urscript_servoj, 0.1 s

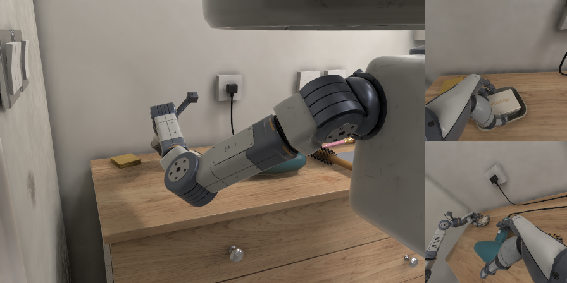R joints 21 23 -3 109 -100 74 -137, 441 -45 976, -23 92 -31, 97 20 -12, 96, tips 15 -12 123, 21 106 124, 4 106 125, -13 107 122, -28 104 102. L joints 40 40 -19 77 56 -60 33, 599 264 883, 18 -51 -84, -95 -30 -2, 36, tips 16 -11 124, 16 -80 126, 6 -45 63, -10 -43 56, -22 -42 51. Torso joints 520. Camera -370 541 1234, 89 -35 -30, -36 -93 0
servoj([0.3628, 0.4016, -0.0559, 1.9039, -1.7529, 1.2954, -2.3862]) # right
rq_move(0) # right
set_thumb([0.015, -0.012, 0.123]) # right
set_index([0.021, 0.106, 0.124]) # right
set_middle([0.004, 0.106, 0.125]) # right
set_ring([-0.013, 0.107, 0.122]) # right
set_little([-0.028, 0.104, 0.102]) # right
servoj([0.6963, 0.7065, -0.3310, 1.3439, 0.9752, -1.0477, 0.5745]) # left
rq_move(159) # left
set_thumb([0.016, -0.011, 0.124]) # left
set_index([0.016, -0.080, 0.126]) # left
set_middle([0.006, -0.045, 0.063]) # left
set_ring([-0.010, -0.043, 0.056]) # left
set_little([-0.022, -0.042, 0.051]) # left
set_torso([0.520])

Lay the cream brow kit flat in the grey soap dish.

servoj([0.6971, 0.7064, -0.3313, 1.3441, 0.9747, -1.0488, 0.5758]) # left
rq_move(145) # left
set_thumb([0.016, -0.008, 0.124]) # left
set_index([0.016, -0.082, 0.126]) # left
set_ring([-0.010, -0.044, 0.055]) # left
set_little([-0.021, -0.041, 0.051]) # left
